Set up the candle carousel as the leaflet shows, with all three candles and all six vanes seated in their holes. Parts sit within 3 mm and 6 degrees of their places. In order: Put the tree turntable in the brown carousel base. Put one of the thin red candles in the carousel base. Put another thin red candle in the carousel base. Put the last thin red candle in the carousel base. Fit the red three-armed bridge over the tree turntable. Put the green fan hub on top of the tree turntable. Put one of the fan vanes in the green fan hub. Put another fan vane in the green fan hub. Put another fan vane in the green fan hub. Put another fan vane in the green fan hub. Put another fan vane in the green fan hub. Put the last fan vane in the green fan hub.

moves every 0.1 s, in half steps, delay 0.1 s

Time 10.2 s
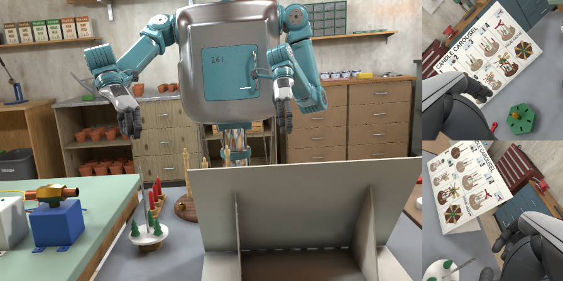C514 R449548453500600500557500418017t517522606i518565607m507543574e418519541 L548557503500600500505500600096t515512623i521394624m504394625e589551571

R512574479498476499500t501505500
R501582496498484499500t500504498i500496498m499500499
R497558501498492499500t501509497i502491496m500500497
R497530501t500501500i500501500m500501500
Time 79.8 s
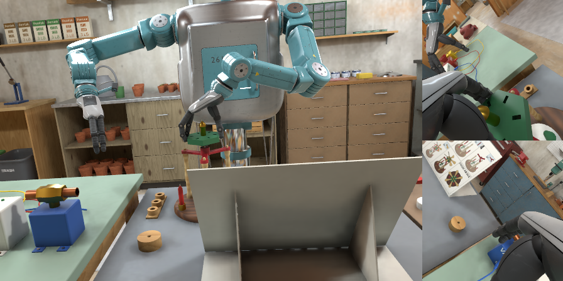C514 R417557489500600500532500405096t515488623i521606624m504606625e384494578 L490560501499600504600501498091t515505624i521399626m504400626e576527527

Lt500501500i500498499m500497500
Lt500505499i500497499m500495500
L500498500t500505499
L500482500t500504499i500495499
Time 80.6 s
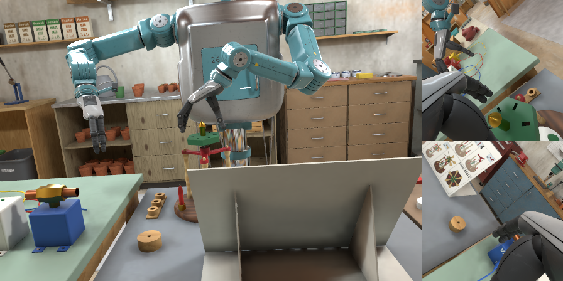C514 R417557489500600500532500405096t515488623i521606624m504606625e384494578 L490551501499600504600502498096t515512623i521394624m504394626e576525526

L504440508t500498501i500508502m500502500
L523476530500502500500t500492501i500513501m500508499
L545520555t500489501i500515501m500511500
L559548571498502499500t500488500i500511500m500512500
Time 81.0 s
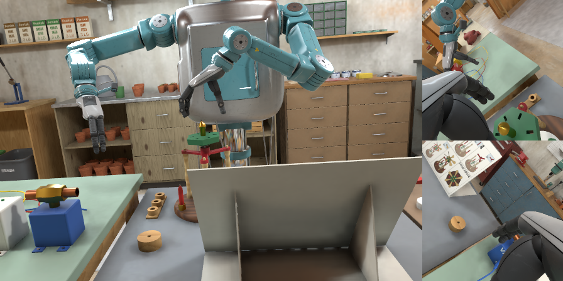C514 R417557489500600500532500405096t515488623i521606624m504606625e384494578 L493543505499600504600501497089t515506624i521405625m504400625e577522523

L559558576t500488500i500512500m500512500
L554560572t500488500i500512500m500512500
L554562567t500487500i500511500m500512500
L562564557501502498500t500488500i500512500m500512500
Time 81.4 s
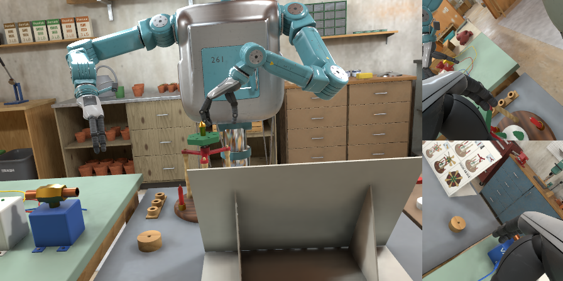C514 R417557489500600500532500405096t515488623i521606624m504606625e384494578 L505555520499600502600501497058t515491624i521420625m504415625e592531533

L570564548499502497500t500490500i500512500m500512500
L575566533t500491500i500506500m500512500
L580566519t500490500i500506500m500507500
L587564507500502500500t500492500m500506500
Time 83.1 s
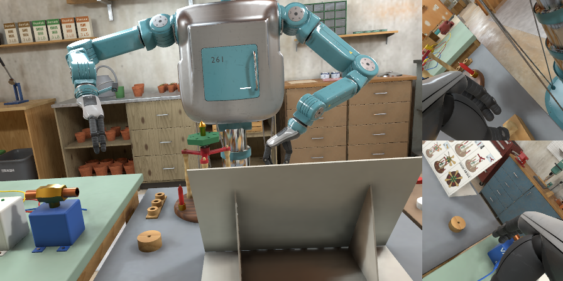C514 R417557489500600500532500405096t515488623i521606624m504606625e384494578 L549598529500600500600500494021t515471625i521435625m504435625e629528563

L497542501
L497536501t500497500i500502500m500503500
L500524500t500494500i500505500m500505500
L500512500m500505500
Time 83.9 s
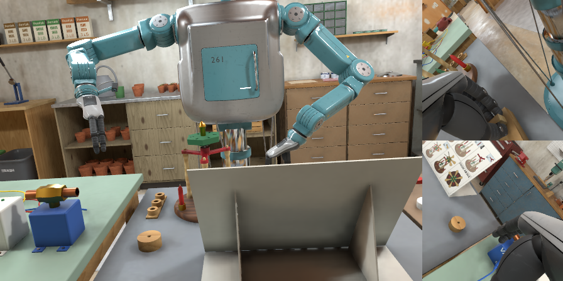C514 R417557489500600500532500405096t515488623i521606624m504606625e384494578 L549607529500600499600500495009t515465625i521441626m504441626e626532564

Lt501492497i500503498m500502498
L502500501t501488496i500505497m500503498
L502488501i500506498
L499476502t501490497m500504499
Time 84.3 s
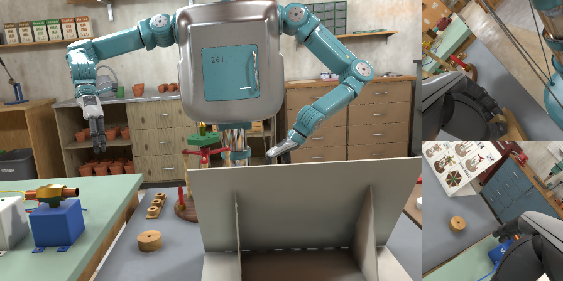C514 R417557489500600500532500405096t515488623i522606624m504606625e384494578 L549607529500600499600500495008t515464624i521441625m504441625e626532564

L499460502t501491497
L501452503
L500454500
L498464499
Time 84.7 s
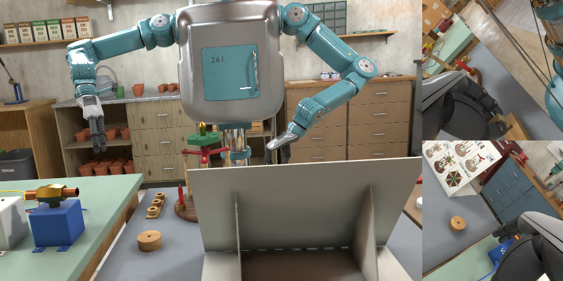C514 R417557489500600500532500405096t515488623i521606624m504606625e384494578 L549601530500600499600500495008t515464624i521441625m504441625e629529564

L501478498
L500492500
hold
hold
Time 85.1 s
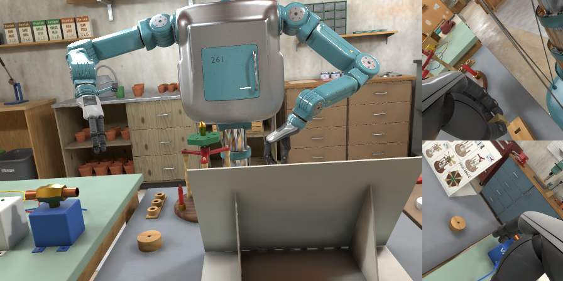C514 R417557489500600500532500405096t515488623i521606624m504606625e384494578 L549594530500600499600500495008t515464624i521441625m504441625e631527563

hold
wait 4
L493492495500494500500
L483482489500486500500
L470468482500476500500
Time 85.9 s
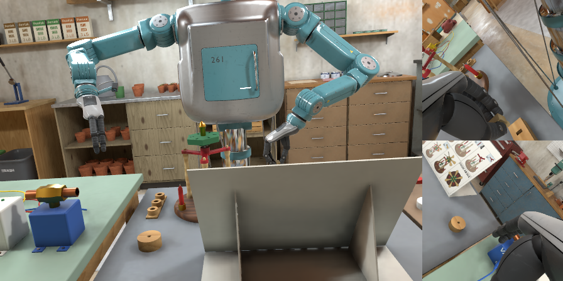C514 R417557489500600500532500405096t515488623i521606624m504606625e384494578 L548593529500600499600500498008t515464624i521441625m504441625e630527563

L460456476500470500500
L457452473497464501500
L455452472497462501500
L453454476499462502500
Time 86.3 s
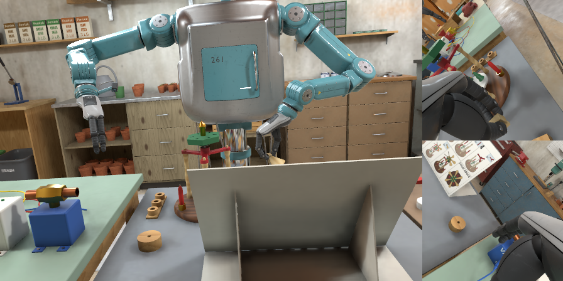C514 R417557489500600500532500405096t515488623i521606624m504606625e384494578 L540584524500600499598500521008t515464624i521441625m504441625e627531562

L453454476498462499500
L456452475498462499500
L455448477497462501500
L455448477497462501500
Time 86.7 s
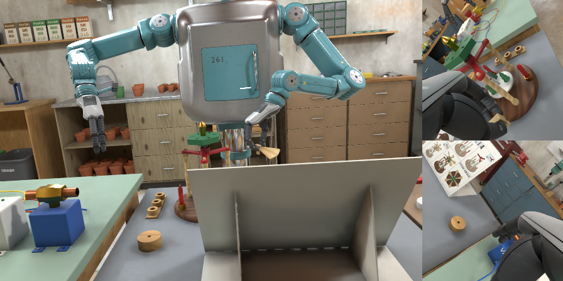C514 R417557489500600500532500405096t515488623i521606624m504606625e384494578 L530574519500600498588501547008t515464624i521441625m504441625e617537561

L453450476498462499500
L453452476500462500500
L453452478500464500500
L453450476498464499500
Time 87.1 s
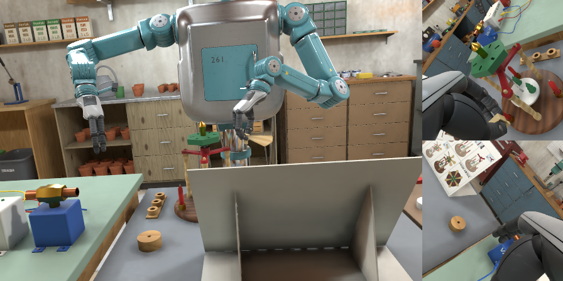C514 R417557489500600500532500405096t515488623i521606624m504606625e384494578 L521564514500600498572501570008t515464624i521441625m504441625e602544557

L454450474498462499500
L454452474498462499500e418488450
L454452474498462499500i499507498m501504498e422476445
L455450472498462499500
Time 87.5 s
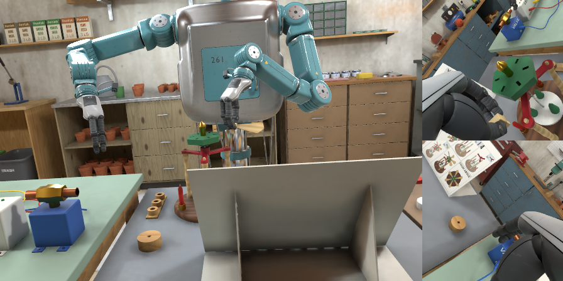C514 R417557489500600500532500405096t515488623i521606624m504606625e384494578 L511553508502600497550502587008t515464624i521441625m504441625e584544549

L453450472498464499500
L452454474498464499500e422460458
L455462477498464499500e438450449
L471492485498464499500e462464464
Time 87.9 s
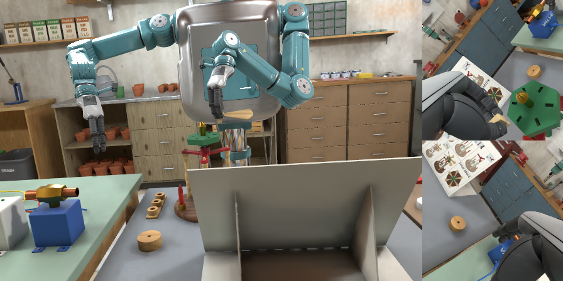C514 R417557489500600500532500405096t515488623i522606624m504606625e384493578 L501543502503600497524502597007t515464624i521442625m505441625e567538540

L488524493498468499500e485484484
L496538499500480500500e505494491
L500536500500492500500e515496493
L500524500e513498494
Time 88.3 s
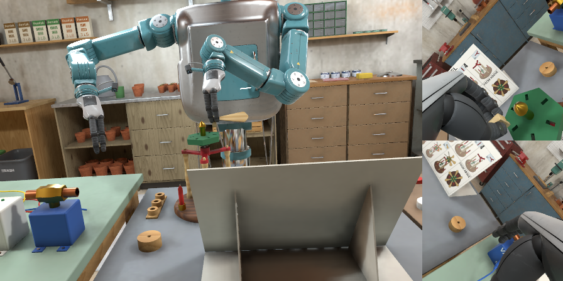C514 R417557489500600500532500405096t515488623i522606624m504606625e384494578 L498548501504600497506503600007t515464624i521442625m505442625e562533535

hold
hold
hold
hold
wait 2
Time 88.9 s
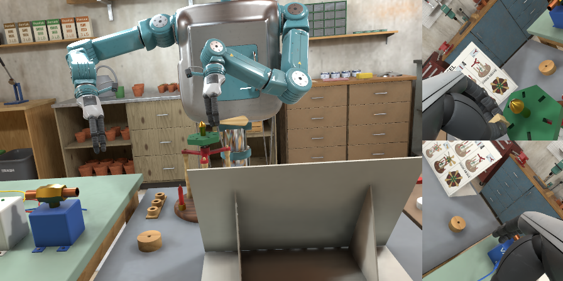C514 R417557489500600500532500405096t515488623i522606624m504606625e384494578 L498550501504600497506503600007t515464624i521442625m505442625e564533534

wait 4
L499504497
L499508497500502500500e507494492
L499510497e511490489
L501508498e510490491
L500510500e506496496
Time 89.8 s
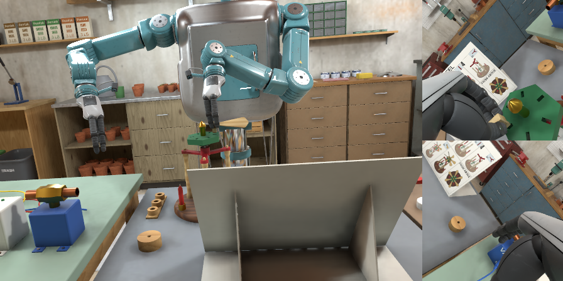C514 R417557489500600500532500405096t515488623i521606624m504606625e384494578 L498551501504600497506503600007t515464624i521442625m505442625e565532533

L500510500
hold
Lt500492497i500507497
L500502500
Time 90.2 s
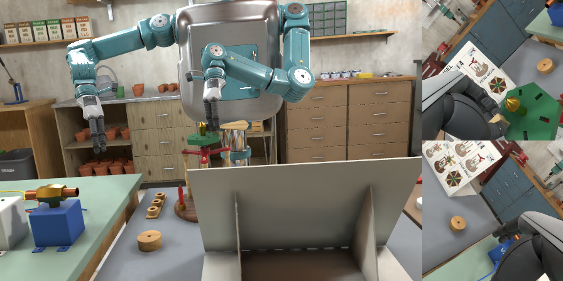C514 R417557489500600500532500405096t515488623i521606624m504606625e384494578 L498553501504600497506503600007t515464624i521442625m505442625e566531533

hold
hold
hold
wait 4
L500506500503496499500
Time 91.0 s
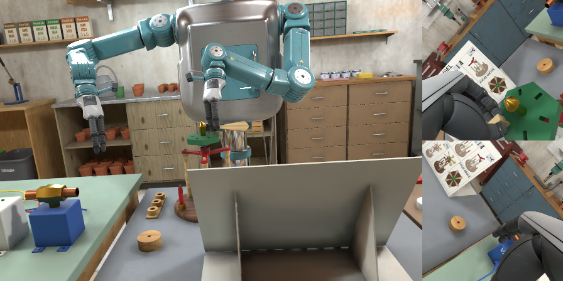C514 R417557489500600500532500405096t515488623i522606624m504606625e384493578 L498553501504600497506503600008t515465624i521443625m505442625e566532533

L501512498503494499500t501491498
L502512501
L502510501
L502508501
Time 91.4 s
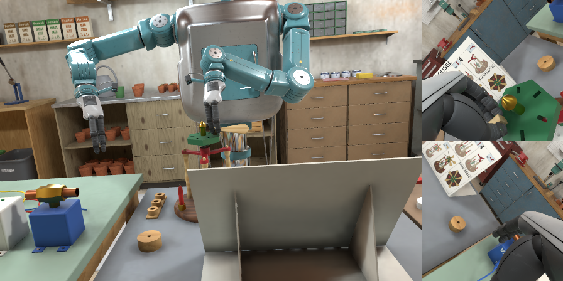C514 R417557489500600500532500405096t515488623i521606624m504606625e384494578 L498555501505600498504502600008t515465624i521443625m505442625e566532533

hold
L500502500
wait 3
Lt502490497i500505498
hold
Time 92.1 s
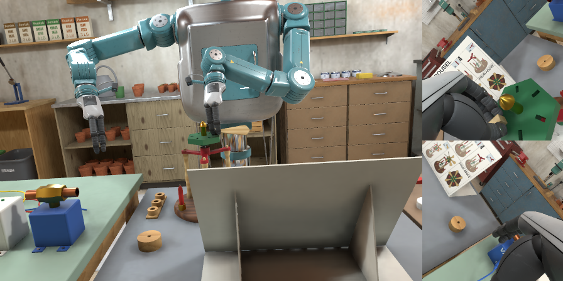C514 R417557489500600500532500405096t515488623i521606624m504606625e384494578 L498556501505600498504502600008t515465624i521443625m505442625e566532534

hold
hold
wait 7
L499502502t501492498i499505499m500503499
Lt500497499i500502499m500501499
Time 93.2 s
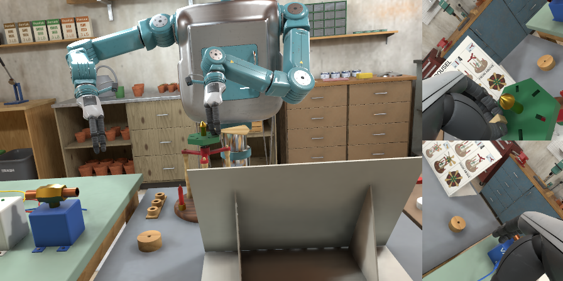C514 R417557489500600500532500405096t515488623i522606624m504606625e384494578 L498556501505600498504502600008t516465624i521442625m505442625e566532534

Lt500501500i500500499m500499500
Lt500501500i500499500m500499500
Lt500502500i500498500m500498500
Lt500502500i500497500m500497500
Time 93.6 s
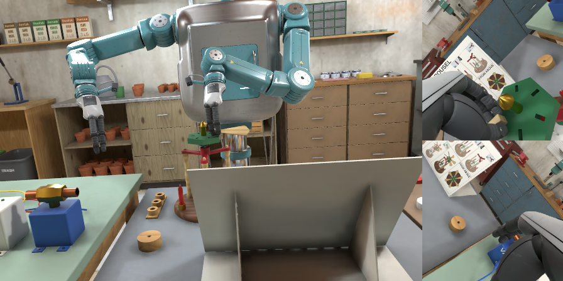C514 R417557489500600500532500405096t515488623i521606624m504606625e384494578 L498556501505600498504502600010t515466624i521441624m505441625e566533534

Lt500504500i500496500m500496500
L500498500i500498500
L500484500i500498500m500498500
L500466500e497480480
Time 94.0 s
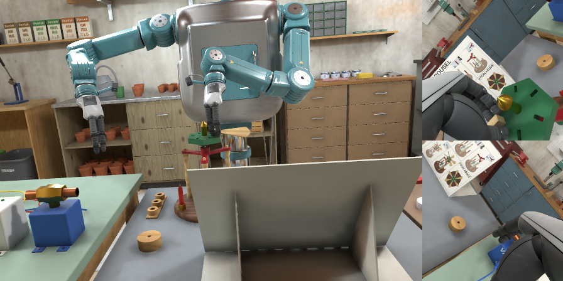C514 R417557489500600500532500405096t515488623i522606624m504606625e384494578 L498556501505600498504502600018t515470624i521437625m505437625e566533534

L499446497502506501500t500501500i500498501e500464466
L501432498502514501500e503460463
L506424500500524500500e516452457
L511426504500532500500e533446452
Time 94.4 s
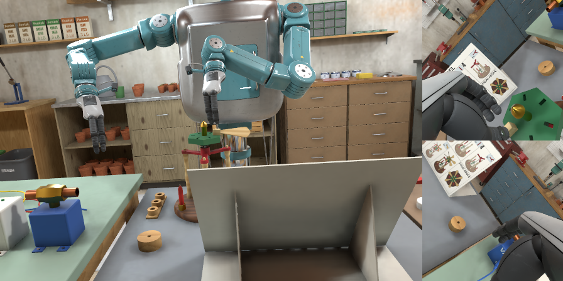C514 R417557489500600500532500405096t515488623i521606624m504606625e384493578 L498546501504600498509501600020t515471624i521435625m505436625e566527528

L528454511502538501500e554464469
L544488519502538501500e574494491
L560520527502536501500
L569542532502538501500
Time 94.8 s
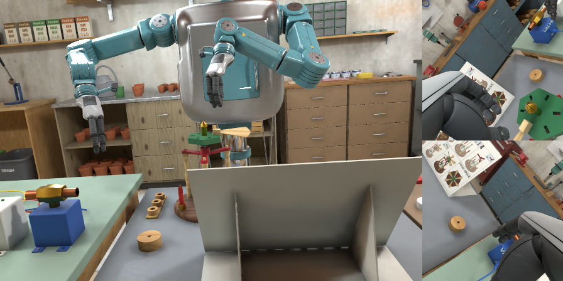C514 R417557489500600500532500405096t515488623i522606624m504606625e384494578 L504536503503600498534501594020t515471624i521435626m505436625e577520522

L575552534502538501500
L578554536502538501500
L577552533502536501500
L574552530502536501500
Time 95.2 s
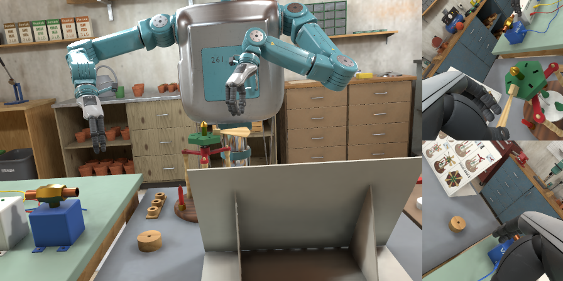C514 R417557489500600500532500405096t515488623i521606624m504606625e384494578 L519546510502600497558501581020t515471624i521435626m505436625e601524530

L572552529502538501500
L572552529502538501500
L574552532502536501500
L575552534502536501500
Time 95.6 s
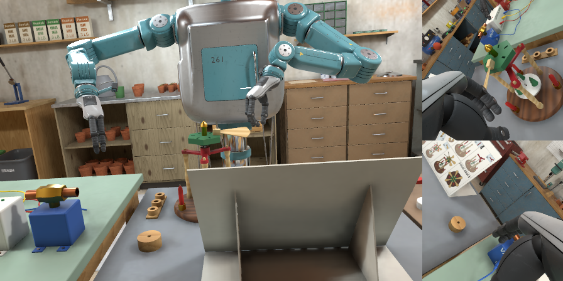C514 R417557489500600500532500405096t515488623i521606624m504606625e384494578 L535557517501600498578501562020t515471624i521435626m505436625e625520544

L575554534502538501500
L574554532502538501500
L570554529502538501500
L565556526502536501500
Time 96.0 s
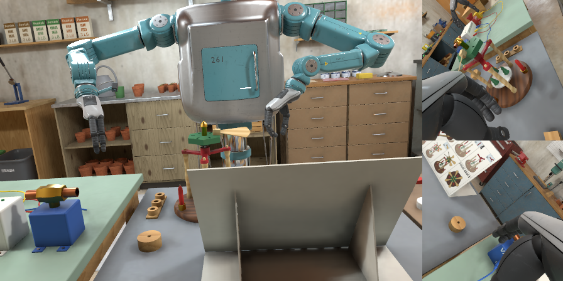C514 R417557489500600500532500405096t515488623i521606624m504606625e384494578 L550568524500600498592500539020t515471624i521435626m505436625e640509557

L552564522501536498500
L536576513501538498500
L519586505502538501500
L506588500502536501500e471534468
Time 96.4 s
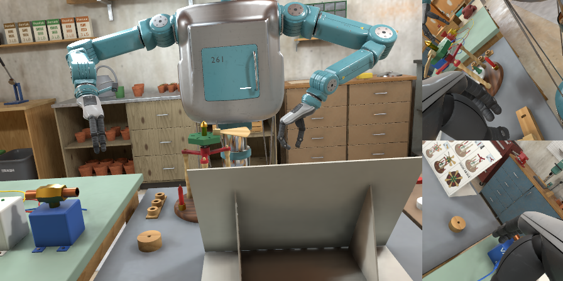C514 R417557489500600500532500405096t515488623i521606624m504606625e384494578 L561580528500600499599500517020t515471624i521435626m505436625e643505560

L500572500500524500500
L498548499499512497500
L497524501
L500508500500502500500
